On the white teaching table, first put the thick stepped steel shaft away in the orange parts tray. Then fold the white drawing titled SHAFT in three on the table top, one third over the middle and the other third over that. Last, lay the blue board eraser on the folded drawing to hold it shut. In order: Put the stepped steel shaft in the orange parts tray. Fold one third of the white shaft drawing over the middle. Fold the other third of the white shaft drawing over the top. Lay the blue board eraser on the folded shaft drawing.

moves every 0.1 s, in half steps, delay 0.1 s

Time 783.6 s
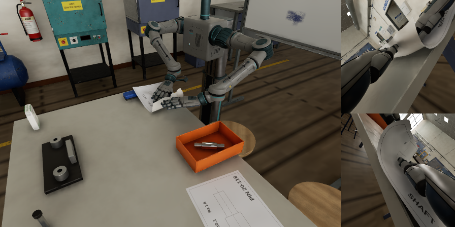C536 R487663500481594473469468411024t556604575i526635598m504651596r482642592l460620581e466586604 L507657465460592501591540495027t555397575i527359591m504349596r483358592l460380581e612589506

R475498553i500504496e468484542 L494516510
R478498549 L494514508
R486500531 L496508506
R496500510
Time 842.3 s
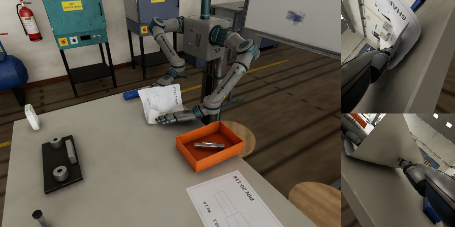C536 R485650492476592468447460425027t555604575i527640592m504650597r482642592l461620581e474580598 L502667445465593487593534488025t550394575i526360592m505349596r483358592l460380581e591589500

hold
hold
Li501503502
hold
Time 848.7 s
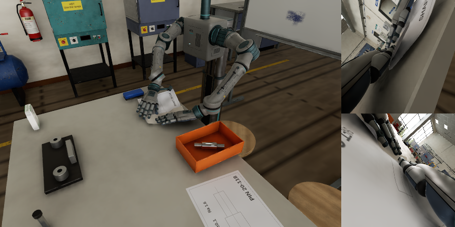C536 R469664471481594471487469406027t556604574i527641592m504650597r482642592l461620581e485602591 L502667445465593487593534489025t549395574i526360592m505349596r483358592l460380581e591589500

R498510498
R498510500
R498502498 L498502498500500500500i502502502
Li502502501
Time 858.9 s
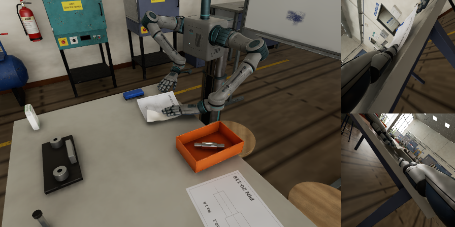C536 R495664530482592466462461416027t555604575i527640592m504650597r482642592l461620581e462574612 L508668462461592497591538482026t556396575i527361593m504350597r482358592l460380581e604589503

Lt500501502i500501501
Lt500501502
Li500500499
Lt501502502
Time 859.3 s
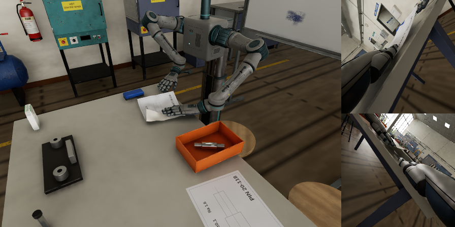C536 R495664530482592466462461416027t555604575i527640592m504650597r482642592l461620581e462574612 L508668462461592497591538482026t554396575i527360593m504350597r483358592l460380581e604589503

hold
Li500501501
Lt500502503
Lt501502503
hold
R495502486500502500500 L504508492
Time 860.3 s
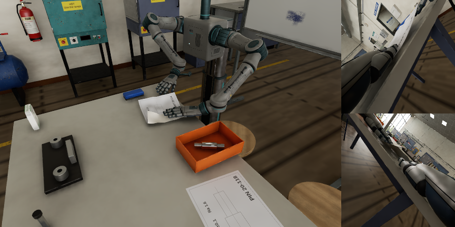C536 R493665523480592466458461418027t555604575i527640592m504650597r482642592l461620581e464576609 L510668458461592497591537481026t555396574i527360592m504350597r483358592l460380581e603589502

R483504449498510502500 L520510467
R476504453498508500500 L515510475
R468504458498508500500e502522492 L507510486t498501503
R462502464500508500500 Lt497501503
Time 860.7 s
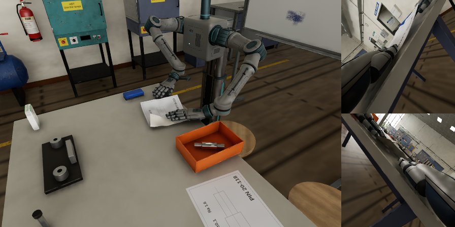C536 R488665512477592467452460422027t555604575i527640592m504650597r482642592l461620581e467580604 L513668452461592497591538481026t554396574i527360592m504350597r482358592l460380581e601590502

R458502468500506500500 Lt496500503
R467502470500504500500 Lt496500503
R483502471500504500500 Lt496500503i500501502
R498502470 Lt495501503
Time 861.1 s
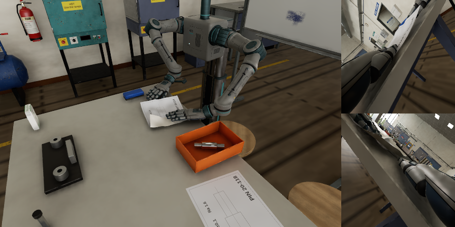C536 R481665505476592468449460424027t555604575i527640592m504650597r482642592l461620581e468583603 L513668452461592497591537481025t553395574i526360592m504350597r482358592l460380581e601590502

R505502472 Lt495501503
R507500472 Lt496501503
R507500474 Lt498501503i501501501
R509502474
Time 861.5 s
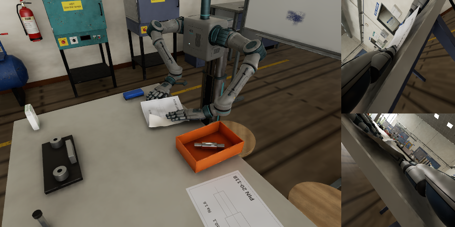C536 R482665499476592468448460424027t555604575i527640592m504650597r482642592l461620581e471585600 L513668452461592497591537481025t551395574i526360592m504350597r482358592l460380581e601590502

R509502474 Lt498501503
R507500480 Lt497501503i501500500
R501500490 Li502500500
hold
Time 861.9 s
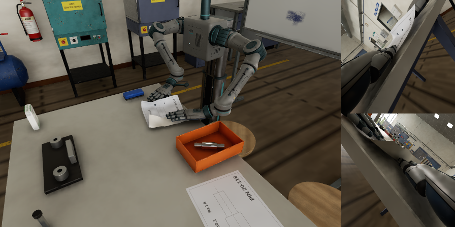C536 R484665495476592468448460424027t555604575i526640592m504650597r482642592l461620581e474587597 L513668452461592497591537481025t550395574i526360592m504350597r482358592l460380581e601590502

Lt498501503
hold
R500498496 Li500501500
R500484492 Lt498501502
R501470488502500500500 Li500502501
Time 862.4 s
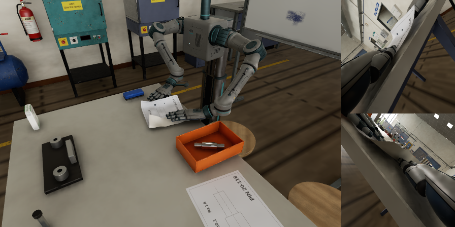C536 R484665495476592468448460425027t555604575i526640592m504650597r482642592l461620581e474587597 L513668452461592497591537481025t550395575i527359592m504350597r482357592l460380581e601590502

R501464486e502484500
R503464482504498502500i501501499e504488498 Li500502502
R501466476 Lt501502502m501501501
R505468472 Lt501501502
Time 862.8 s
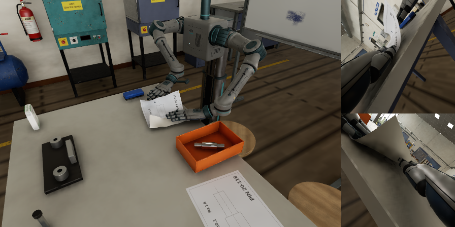C536 R484658492475592469449461424027t555604575i526640592m504650597r482642592l461620581e475584597 L513668452461592497591537482025t549395574i527360591m503350596r482357592l460380581e601590502

R506470468502500500500 L502508498
R508474464504500500500i500499501 Lt502502502i500501502m501501501
R508478460504500500500 Lt500501502i500501503
R508484466
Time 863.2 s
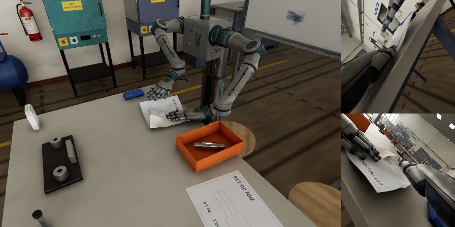C536 R486651486475592471449462423027t555604575i527641592m504650597r482642592l461620581e479583594 L513668452461592497591537482024t550395575i527360592m504350597r482357592l460380581e601590502

R505492480 Lt499501502m501500501
Lt500501502
Lt501501501i500501501
Lt501501501
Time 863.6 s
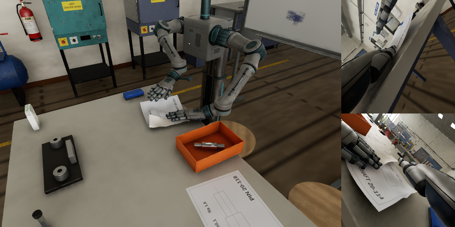C536 R487649481475593472449463422026t555604575i527640593m504650597r482642592l461620581e482584592 L513668452461592497591537481024t549395575i527360592m505350597r482357592l460380581e601590502

Lm500500499
Li500501500
Lt500501502i500501500
Lm500500499
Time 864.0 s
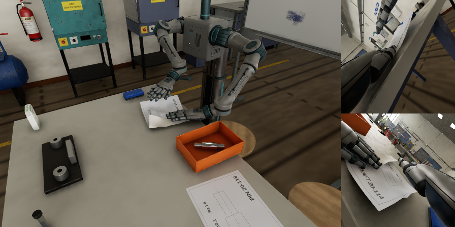C536 R487649481475593472449463422026t555604575i527640593m504650597r482642592l461620581e482584592 L513668452461592497591537481025t549394574i527360592m505350596r482357592l460380581e601590502

Li500503502
hold
hold
R498504532500496500500 Lt501501501i500503504
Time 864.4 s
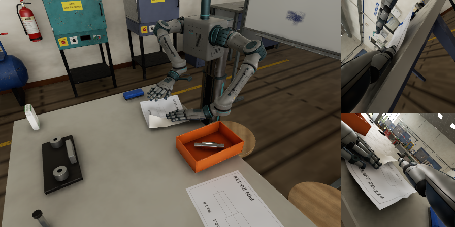C536 R487649481475593472449463422026t555604575i527640593m504650597r482642592l461620581e482584592 L513668452462592497591537481024t549394574i527360592m505349596r482357592l460380581e601590502

R497506568498490500500 Li500504504
R496508584496488500500e435466555 Li499503504
R502512582496488498500e443478551 Lt500501502
R512522577496492498500e460486540
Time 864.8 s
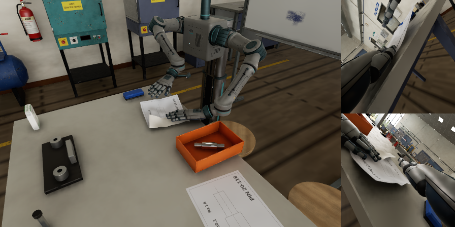C536 R486649493477592468454461421027t555604575i527640593m504650597r482642592l461620581e473578599 L513668452461592497591537481024t549394574i527361592m505349596r482357592l460380581e601590502

R521534567498498498500e477494525 Li500502503
R521544551e490508507 Lt501501501
R516552531
R511554511500500500500
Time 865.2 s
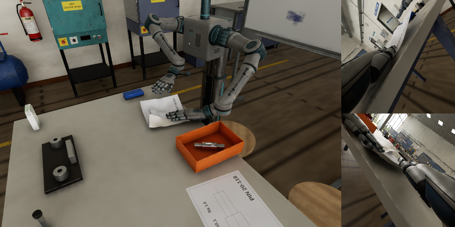C536 R490656508479591465456459420027t555604575i527640593m504650597r482642592l461620581e467577605 L514668452461592497591537481024t548394574i526360592m505349596r482357592l460380581e601590502

R508550496 Lt501501501i500502502
R507530478
R510512464 Lt500501501
R510502458
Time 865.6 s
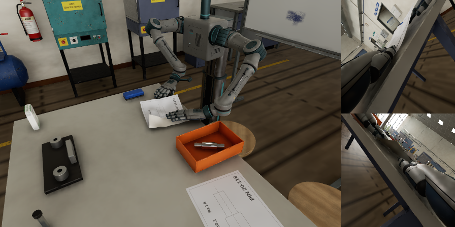C536 R492665507479591465456459420027t555604575i527640593m504650597r482642592l461620581e469583602 L513668452461592497591537481025t548394574i527360592m505349596r482357592l460380581e601590502

R508500462
R505500478
R502500492
hold
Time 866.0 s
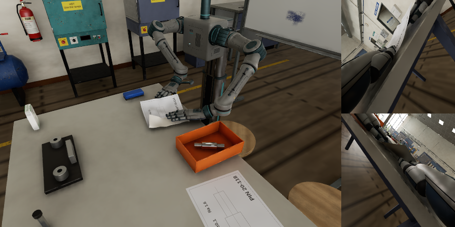C536 R494666500479591465456459420027t555604575i527640593m504650597r482642592l461620581e473585598 L513668452461592497591537481025t548395574i527360592m505349596r482357591l460380581e601590502

Li501502503
hold
R496502496
R487500485
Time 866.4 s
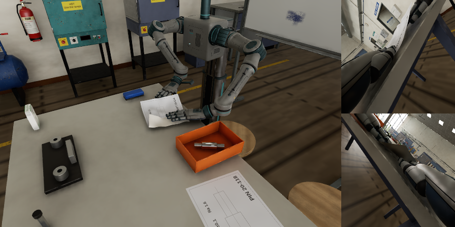C536 R494665500479591465456459420027t555604575i527640593m504650597r482642592l461620581e473585598 L513668452461592497591537481025t548395574i527360592m505349596r482357591l460380581e601590502

R475496477
R469494472498500498500 Lt500500501
R467494470e494516504
R469494470
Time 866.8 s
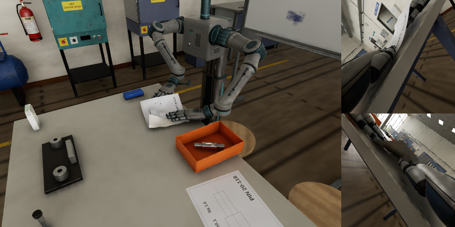C536 R488664495479591465455459421026t555604575i527640593m504650597r482642592l461620581e473587598 L513668452461592497591537482025t548394574i527360592m505349596r482357591l460380581e601590502

R471496473498498500500
R483496481 Lt501501501
Lm499500500
Lm499501500
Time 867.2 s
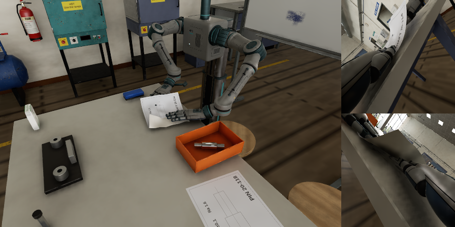C536 R484663490480591464456458420026t555604575i527640593m504650597r482642592l461620581e472589598 L513668452461592497591537482025t548394574i527360592m505349595r482357591l460380581e601590502

R500502500i500501499
Lt500501502m500502502
Ri499501499
hold
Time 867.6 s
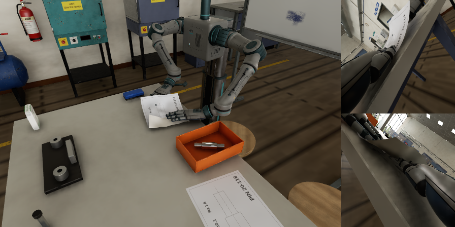C536 R484663490480591464456458421027t555604575i527640592m504650597r482642592l461620581e472589598 L513668452461592497591537482024t548394574i527360592m504350596r482357591l460380581e601590502

Lt501501501
hold
Ri500501499 Lm501501502
Lt500501501
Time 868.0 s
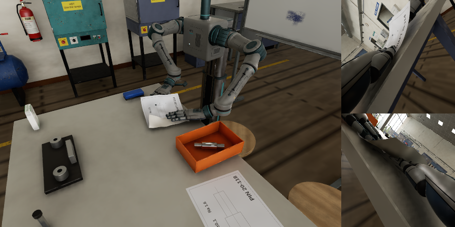C536 R484663490480591464456458421027t555604575i526640592m504650597r482642592l461620581e472589598 L513668452461592497591537482024t548394574i527360592m504350596r482357591l460380581e601590502

Ri500501498
Ri500499500
Lt500500501
Ri500499501 Li500503502m500501500
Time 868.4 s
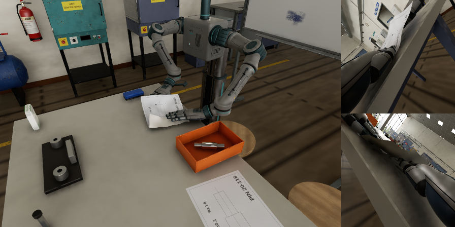C536 R484663490480591463456458421027t555604575i526640592m504650597r482642592l461620581e472589598 L513668452461592497591537482024t548395574i527360592m504350597r482357591l460380581e601590502

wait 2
Lt501501501
Li500504505
R500500498
R502490494 Lm500500501
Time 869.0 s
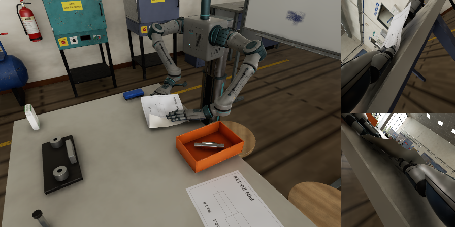C536 R484663490480591464456458421027t555604575i526640592m504650597r482642592l461620581e472589598 L513668452461592497591537481024t548394574i527360592m504351597r482357592l460380581e601590502

R505474488502502500500 L502510500i500503504
R505466482504502500500
R505466476 L502510498
R507470472504500500500i500501499 L500512498i501503504
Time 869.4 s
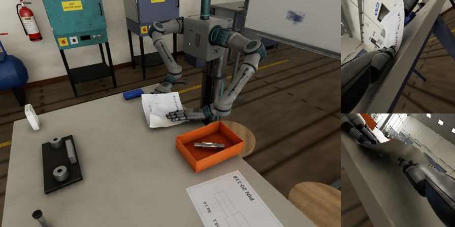C536 R485659488479591465455459420026t555604575i527639593m504650597r482642592l461620581e474587597 L513668452461592497591538482024t548394574i526360592m504350597r482357591l460380581e601590502

R508476470504500500500 Lt500501501
R508480466504500500500
R510486462504500500500i501501498 Lm502501501
R509494472 Lt500501502i502504505
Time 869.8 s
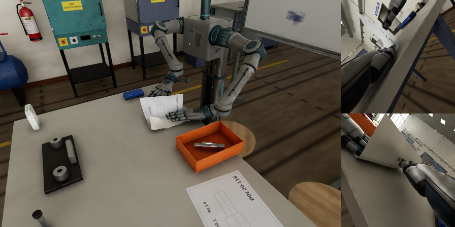C536 R486653482479592467455461419026t555604575i527640593m504650597r482642592l461620581e479585594 L513668452461592497591538482024t548394573i526359592m504350597r482357591l460380581e601590502

R503498488502500500500 L502510500
Ri500500501
Li503503503
Lt500501502
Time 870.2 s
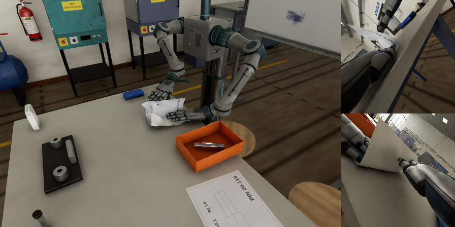C536 R488652479479593469456463419027t555604575i527640592m504650597r482642592l461620581e482586592 L513668452461592497591538482024t548394574i526360592m505350597r482357591l460380581e601590502

Li503504504
Ri500501499
R496502504 L498510504m499500500r500501500
R490504509 L493510514i502505505
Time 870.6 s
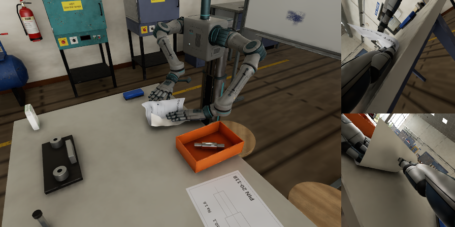C536 R488652479479593469456463419027t555604575i527640592m504650597r482642592l461620581e482586592 L513668452461592497591538482024t548394574i527360592m505350597r482357591l460380581e601590502

R481504515502496500500i500501499 L487510523r500501501
R477504521504494498500e469496520 L482510531
R475506525e467496524 L480510535t500501503
R473508525502496498500e469498522 L480510537
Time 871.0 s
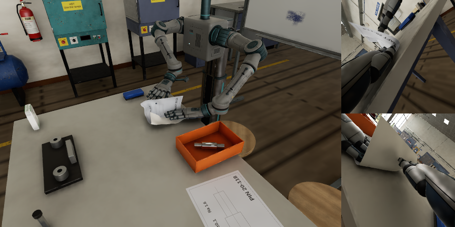C536 R484652482480593469457464417027t555604575i527641591m504650597r482642592l461620581e477585595 L511668456461592497591538482024t548394574i526360592m504350597r482358592l460380581e602590502

R473508525504496498500 L480510537i504504505
R475506523504496498500i499499500 L480510535
R477506521504496498500 L480510533t501502502i505503504
R479506519504496498500i500497502 L485510529t502502501
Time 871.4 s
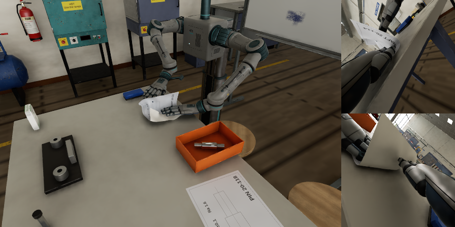C536 R479653488481594470460465415027t555604575i527642590m504650597r482642592l461620581e471584600 L506668463461592497591538483024t548394575i525360593m504350597r482358592l460380581e604589503

R485504513 L491510520t504503501i505503504
Ri501497503 L496510510t504502501
Ri501497504 Lt502501501
Ri501497504 Lt501500501i504503503
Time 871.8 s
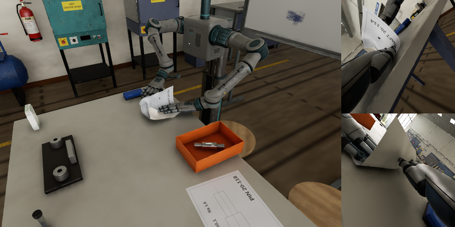C536 R476654491482594471461466414026t555604575i526639592m504650597r482642592l461620581e468583603 L504668467461592497591538483025t549395575i527360593m504350597r483358592l460380581e604589503

Lt500500501
Li504503502
Ri501500501 Lt501501501i504503502
R492502496502496500500 L500510502
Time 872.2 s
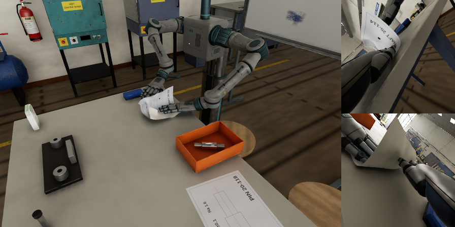C536 R476654491483594471461466414025t555604575i526637595m504650597r482642592l461620581e468583603 L504668468461592497591538483024t549394575i527360593m504350597r483358592l460380581e604589503

R478504491502490500500i502501499 Li504503502r500501501
R469504488502488500500i501502498
R467502488502488500500i501502497
R471502489500486500500i500502498 Li503503504m501500500
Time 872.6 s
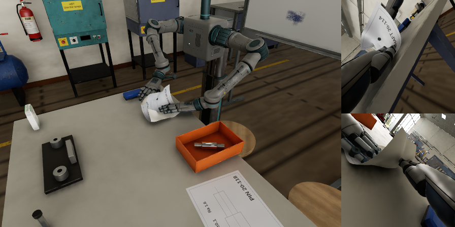C536 R471654489484594471467467412026t555604575i527639593m503650597r482642592l461620581e467584604 L504668468461592497591538483024t550394574i527360592m504350597r482359593l460380581e604589503

R471504489500486500500t501500499i499501499 Li503502503
R474502491502490500500m501500499 Li503503504r500499500
R486502495t499501500 Li503503503
Ri499501498
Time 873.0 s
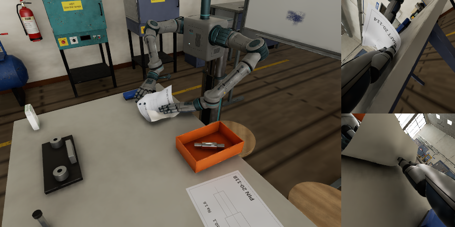C536 R466654487487594470475467409027t557603574i527639594m504650597r482642592l461620581e466586605 L504668468461592497591538483024t549394574i526360592m505350597r482358593l460380581e604589503

R498500498 Lt500501502
Rt498501500m500499500 Lr500500499
Rt499500500
Rt500500501i499502498 Li504503503r500499499
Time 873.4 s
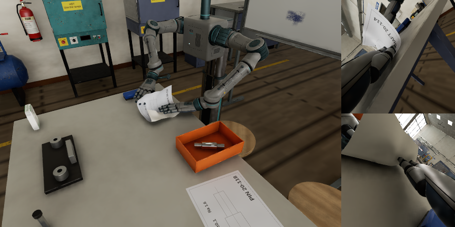C536 R466654487487594470475467409026t556604574i527639593m505650597r482642592l461620581e465586605 L504668468461592497591538483024t549394574i526360592m505350597r482358592l460380581e604589503

Lt501502502
Rt499501500i498502497
Rt500500499m500500501 Lt500501502i505502504
Rt501500500 Lt501501502
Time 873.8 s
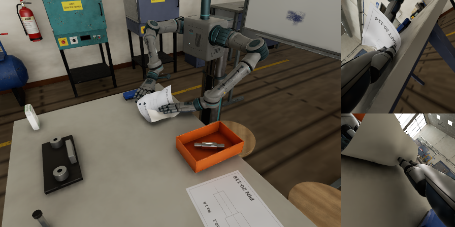C536 R466654487487594470475467409026t556604574i527640592m505649597r482642592l461620581e465586605 L504668468461592497591538483024t549395574i526360592m505350597r482357591l460380581e604589503

Rt498501500m500501500
Rt499501500i498501499 Lt500501502
Rt499500500i499501500 Lt501502502i505501501l500501501
Rt499500500
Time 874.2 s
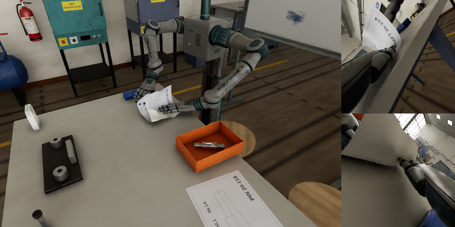C536 R466654487487594470475467409026t556604574i526640591m505650597r482642592l461620581e466586605 L504668468461592497591538483024t549394574i527360593m505350596r482357591l461379581e604589503

Lt501501502m499500501
Rt498500500 Lt501501502
hold
Ri500501498 Lm500501501l499500500
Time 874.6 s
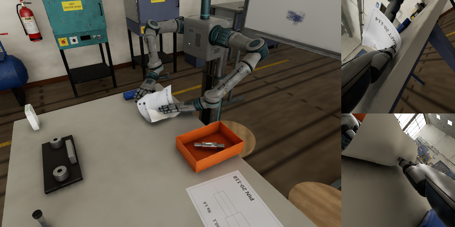C536 R466654487486594470475467409027t555604574i526640592m505650597r482642592l461620581e466586605 L504668468461592497591538483024t549394574i527360593m504350596r482357591l461380581e604589503

Rt499501501 Li505501500m501500500
Rt498501501 Lm501500500
Rt499501501i500501499 L500512502i505502501m500501500
R500502496500500498500 L500514502
